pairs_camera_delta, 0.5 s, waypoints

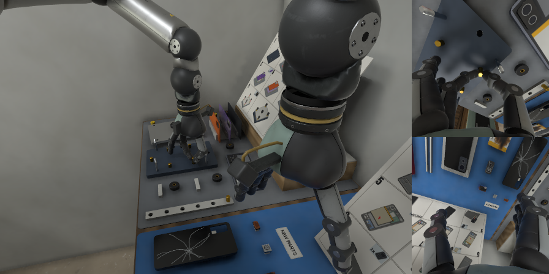R 113 108 331, 5 85 53, -57 -41 71, 126, tips 0 -75 145, 23 74 147, 0 74 147, -23 74 147. L -38 58 719, 5 85 52, 71 34 -62, 4, tips 0 12 144, 23 -78 145, 0 -10 146, -23 -78 145. Base. Camera 464, -5 -85 -53

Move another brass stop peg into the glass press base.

R: position x=+0 y=+0 z=+0 thumb thumb_x=+0 thumb_y=+0 thumb_z=+0 index index_x=+0 index_y=+0 index_z=+0 middle middle_x=+0 middle_y=+0 middle_z=+0 ring ring_x=+0 ring_y=+0 ring_z=+0 | L: position x=+1 y=-2 z=+0 grip=-4 thumb thumb_x=+0 thumb_y=-10 thumb_z=-4 index index_x=+0 index_y=+0 index_z=+0 middle middle_x=+0 middle_y=+17 middle_z=-8 ring ring_x=+0 ring_y=-1 ring_z=+0 | base forward=+0 left=+0 turn_left=+0.0
